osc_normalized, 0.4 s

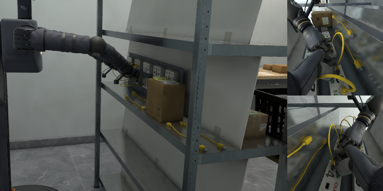R 719 82 90, 79 12 -60, -11 99 5, 2, tips 15 35 124, 16 59 126, 7 45 62, -10 43 56, -22 42 51. L 707 181 90, 82 9 -57, -13 99 -4, 3, tips 15 -33 125, 16 -56 126, 7 -45 63, -11 -43 56, -22 -42 51. Base. Camera 204 -1855 453, 26 94 -21, 97 -26 5

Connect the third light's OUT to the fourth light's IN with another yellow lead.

[-0.082, -0.020, 0.047, 0.000, 0.000, 0.000, 0.85, -0.010, -0.147, 0.041, -0.027, 0.151, 0.048, 0.000, 0.000, 0.000, 0.000, 0.000, 0.000, 0.000, 0.000, 0.000, -0.086, 0.003, 0.053, 0.000, 0.000, 0.000, 0.74, -0.025, 0.239, 0.081, -0.051, -0.263, 0.100, -0.007, 0.007, 0.060, 0.008, 0.013, 0.054, 0.003, 0.013, 0.045, -0.002, 0.000, 0.000]
